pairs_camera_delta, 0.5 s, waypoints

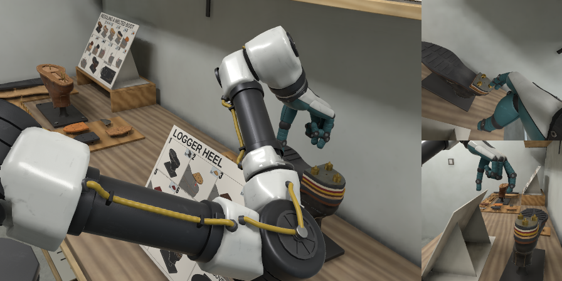R 178 9 768, -4 90 44, 87 -18 45, 83, tips 15 -3 125, 24 96 125, 6 96 126, -10 40 66, -21 39 60. Base. Camera 658, 4 -90 -44

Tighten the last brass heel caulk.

done
